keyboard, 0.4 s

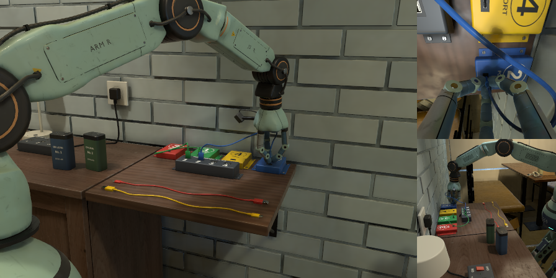R 181 317 977, 7 99 10, 77 -12 62, 2, tips 0 -9 146, 8 5 146, -7 4 145. Base. Camera 1159, 0 26 97, 100 -1 0

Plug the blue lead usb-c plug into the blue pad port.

> a1 r3 x2
